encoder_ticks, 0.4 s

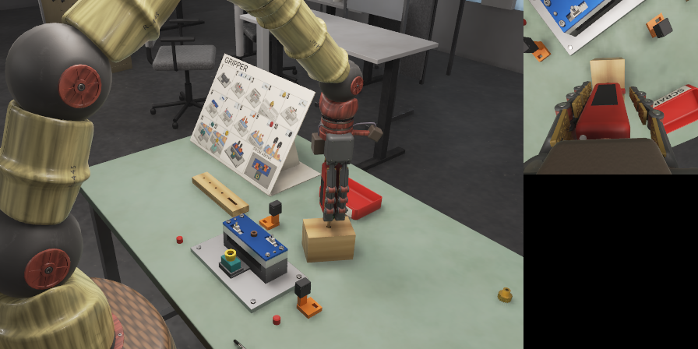R joints 2 22 25 87 0 47 -144, 635 -25 131, -1 0 -100, 62 78 -1, 66. Torso joints 255. Camera -100 -562 735, 60 61 -51, 71 -70 0
2074,2298,2330,3035,2044,2582,413,66,255

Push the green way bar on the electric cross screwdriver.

2075,2300,2334,3039,2016,2583,431,66,255
